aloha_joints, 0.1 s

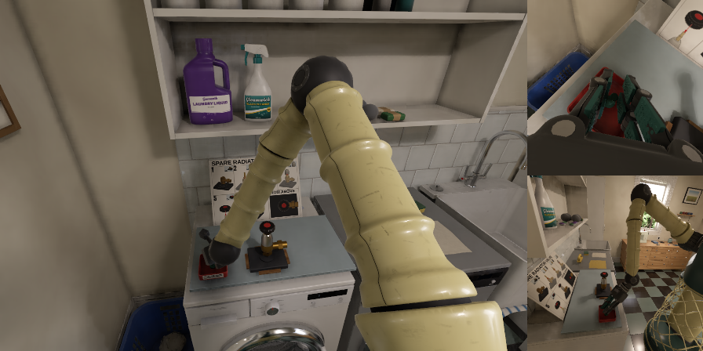R joints 124 21 16 118 19 39 141, 778 -224 78, 69 -1 -72, 0 -100 1, 19. Torso joints 735. Camera 127 -48 760, 75 -46 -48, -52 -85 0
[2.158, 0.374, 0.271, 2.056, 0.339, 0.685, 2.457, 0.17, 0.735]

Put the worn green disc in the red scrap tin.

[2.157, 0.374, 0.272, 2.056, 0.340, 0.684, 2.457, 0.37, 0.735]
